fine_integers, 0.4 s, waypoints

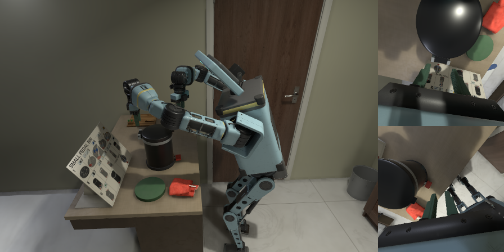R 405 31 1186, 0 0 -100, -45 -89 0, 20. L 608 202 1187, 1 0 -100, -30 95 0, 50. Base. Camera 28 1190 1773, 24 -83 -50, -97 -25 -5
40490,3090,118635,30561,-7214,21,2017,60791,20190,118743,-4808,30965,10,5023,0,0,0

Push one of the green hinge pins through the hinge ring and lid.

40585,3130,118608,30533,-7352,19,2017,60824,20199,120283,-4816,30956,-22,5023,8,-13,2
